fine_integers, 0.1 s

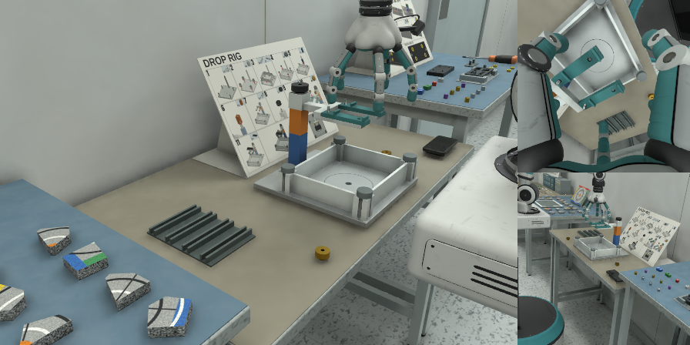R 417 -202 230, -1 -4 -100, -3 100 -4, 143, tips 0 -77 146, 77 -25 147, 48 66 147, -47 65 147, -76 -25 146. Base. Camera 36 642 471, 56 -71 -42, -79 -62 0
41709,-20227,23033,428,-31308,575,14275,0,-7684,14650,7744,-2511,14701,4780,6594,14674,-4697,6456,14678,-7637,-2462,14646,0,0,0

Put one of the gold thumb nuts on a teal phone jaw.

40442,-16024,22675,1113,-31382,309,12795,0,-7184,14650,6744,-2211,14701,4180,5694,14674,-4097,5656,14678,-6637,-2162,14646,2,0,3
